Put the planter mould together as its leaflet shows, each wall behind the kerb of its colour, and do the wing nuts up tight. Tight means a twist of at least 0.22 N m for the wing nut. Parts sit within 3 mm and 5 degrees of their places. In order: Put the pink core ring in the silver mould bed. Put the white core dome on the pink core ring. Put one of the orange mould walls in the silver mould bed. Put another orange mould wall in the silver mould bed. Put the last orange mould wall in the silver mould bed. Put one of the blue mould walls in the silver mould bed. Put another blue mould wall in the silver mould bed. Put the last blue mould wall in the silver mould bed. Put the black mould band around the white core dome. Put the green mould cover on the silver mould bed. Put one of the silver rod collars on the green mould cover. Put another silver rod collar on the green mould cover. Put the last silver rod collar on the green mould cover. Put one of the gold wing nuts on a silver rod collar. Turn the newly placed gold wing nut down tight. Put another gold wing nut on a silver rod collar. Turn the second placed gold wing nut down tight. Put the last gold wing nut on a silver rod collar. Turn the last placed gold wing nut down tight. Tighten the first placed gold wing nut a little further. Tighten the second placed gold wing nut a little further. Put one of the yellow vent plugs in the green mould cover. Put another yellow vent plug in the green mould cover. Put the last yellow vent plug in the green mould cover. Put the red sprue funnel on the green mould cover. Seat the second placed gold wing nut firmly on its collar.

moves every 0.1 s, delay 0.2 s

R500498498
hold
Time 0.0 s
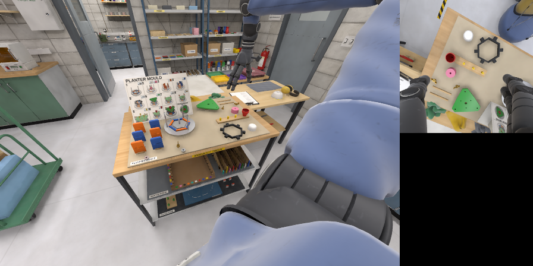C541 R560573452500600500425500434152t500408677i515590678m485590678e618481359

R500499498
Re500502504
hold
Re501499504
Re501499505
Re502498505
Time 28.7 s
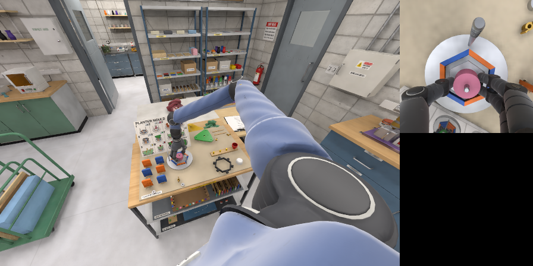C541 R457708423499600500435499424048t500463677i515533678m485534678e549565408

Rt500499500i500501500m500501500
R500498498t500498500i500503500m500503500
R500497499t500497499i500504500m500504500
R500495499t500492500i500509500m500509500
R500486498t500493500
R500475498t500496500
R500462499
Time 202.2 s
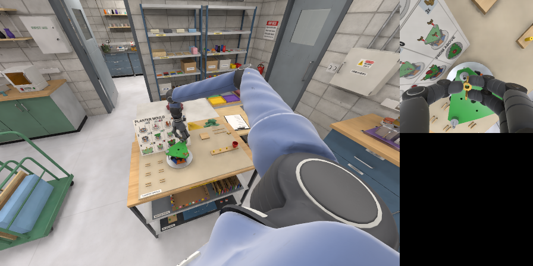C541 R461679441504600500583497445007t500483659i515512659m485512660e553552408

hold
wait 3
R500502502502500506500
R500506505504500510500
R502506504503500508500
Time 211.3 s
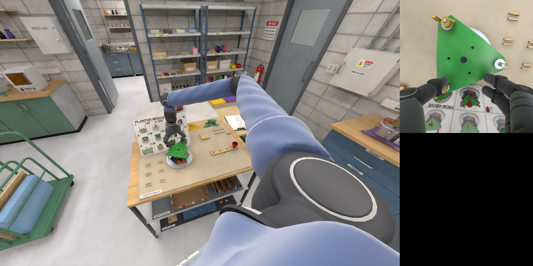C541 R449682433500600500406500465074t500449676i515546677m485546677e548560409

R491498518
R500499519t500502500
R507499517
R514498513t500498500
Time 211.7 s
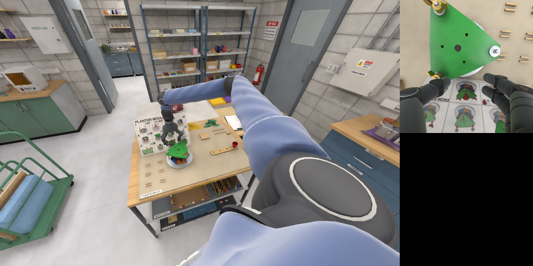C541 R445682440500600499406500465067t500456675i515546677m485546677e543561409

R519498506
R521498498t500496500
R519498491
R514498485t500496501e514500499
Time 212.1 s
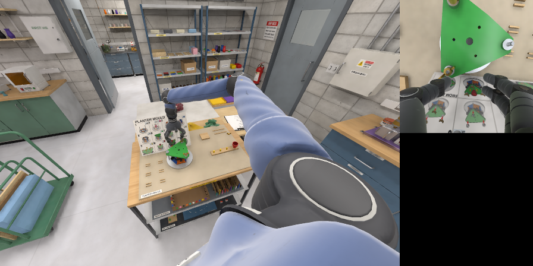C541 R452682444500600500406500465067t500456675i515546677m485546677e549560408

R508498480t500496501e510500499
R500498478e504500499
R494499480
R486499485t500501500
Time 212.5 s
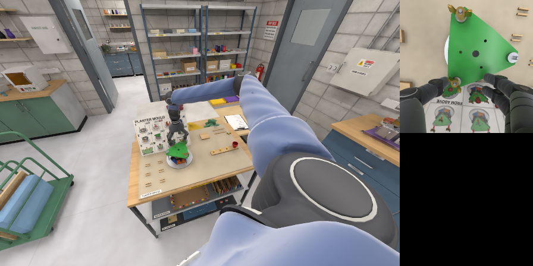C541 R456682437500600500406500465073t500450676i515546677m485546677e554560408

R482500489t500502500
R480498497t500503500
R481498505t500504499
R485498512t500505499
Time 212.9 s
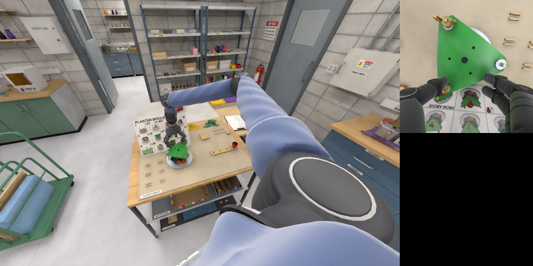C541 R448683433500600500406500465074t500449676i515546677m485546677e548561409

R489497516501500501500t500506499
R494497510t500503500
R497494501e497497500
R499486496t500499500e497486501
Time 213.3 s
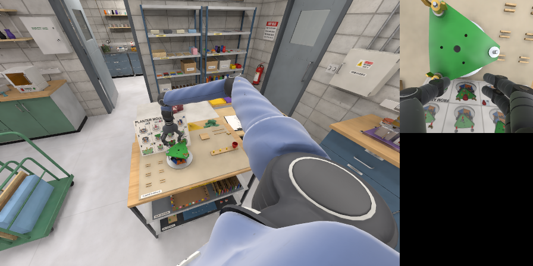C541 R445682438500600500406500466068t500455675i515546677m485546677e543562409

R499479494t500499500e497479501
R499483495t500498500e497486501
hold
hold
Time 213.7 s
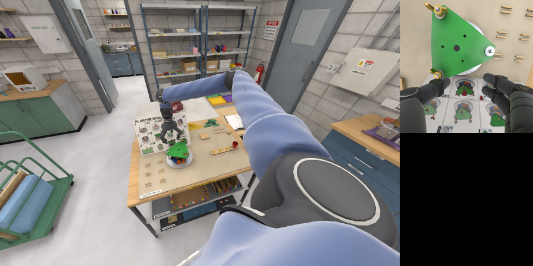C541 R444676437500600500406500465070t500453675i515546677m485546677e543554409

hold
hold
hold
R502486499t500506492i500491487m500492487
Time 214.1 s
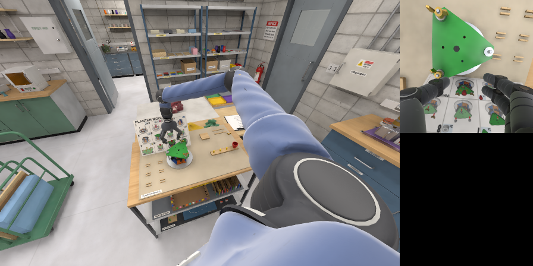C541 R444676437500600500406500465070t500453675i515546677m485546677e543554409

R506475501500499500500t500511486i500488483m500488483e502478499
R515477506500498500500t500512485i500489486m500489486e509477499
R525486511500496500500t500509491i500490494m500490494e518490499
R537498517500493500500i500490499m500490499e526497498
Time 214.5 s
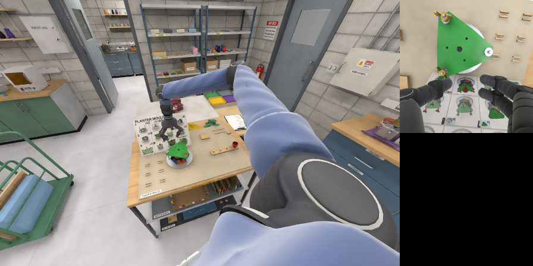C541 R447668439500600500407500464047t500464662i515533661m485533661e546546409

R546509521500490500500t500503499i500495500m500495500e530502497
R552512524500488500500t500504500i500496500m500496500
R553511526500486500500t500505500
R555512524500484499500i500500499m500500499
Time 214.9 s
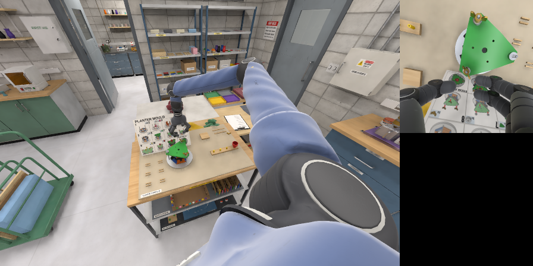C541 R469672450499600500414499448031t500471658i515525660m485525660e560546407

R555511524500483499500t500504499i500499499m500499499
R554511525501482500500t500502500i500499500m500499500
R554512526501482500500t500500499
R555513525501482500500t500502499i500496499m500496499
